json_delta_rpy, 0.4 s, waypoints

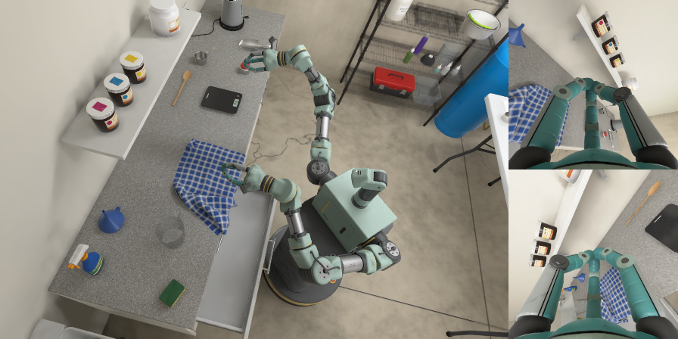R 118 -754 1384, 66 -64 -40, -29 27 -92, 0, tips 0 -6 145, 9 4 148, -6 6 147. L 464 -329 1383, 51 -85 -13, 7 -11 99, 0, tips 0 2 146, 8 -3 148, -4 -7 148. Camera 765 154 2348, -34 -38 -86, -84 53 10

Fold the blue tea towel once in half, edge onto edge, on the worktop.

{"right": {"position": {"x": -0.2, "y": -0.1, "z": 1.5}, "rotation": {"roll": -0.1, "pitch": -0.1, "yaw": -0.1}, "thumb": {"thumb_x": 0.0, "thumb_y": 1.6, "thumb_z": -0.5}, "index": {"index_x": -6.1, "index_y": -0.3, "index_z": -2.6}, "middle": {"middle_x": 5.8, "middle_y": -2.9, "middle_z": -2.7}}, "left": {"position": {"x": -0.6, "y": -0.1, "z": 2.1}, "rotation": {"roll": -0.1, "pitch": 0.0, "yaw": 0.0}, "thumb": {"thumb_x": 0.0, "thumb_y": -2.2, "thumb_z": -2.7}, "index": {"index_x": -9.6, "index_y": 3.0, "index_z": -4.8}, "middle": {"middle_x": 6.4, "middle_y": 7.2, "middle_z": -5.8}}}
